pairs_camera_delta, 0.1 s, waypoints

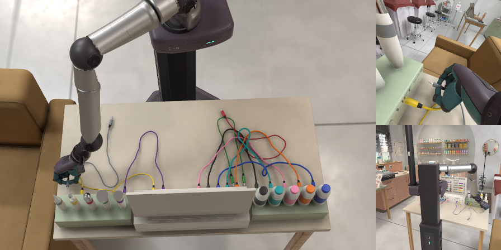R -444 220 1854, 1 75 66, -100 0 1, 0, tips 17 35 106, 19 55 107, 7 45 62, -10 43 56, -22 42 51. Base. Camera 2581, -1 -44 -90

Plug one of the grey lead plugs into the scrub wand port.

position x=+2 y=+10 z=-4 rotation rx=+0.3 ry=+0.4 rz=+0.8 grip=+1 thumb thumb_x=+2 thumb_y=+16 thumb_z=-8 index index_x=+3 index_y=-15 index_z=-10 middle middle_x=+0 middle_y=-1 middle_z=+1 ring ring_x=+0 ring_y=+0 ring_z=+0 little little_x=+1 little_y=-1 little_z=+1 | base forward=+0 left=+0 turn_left=+0.0
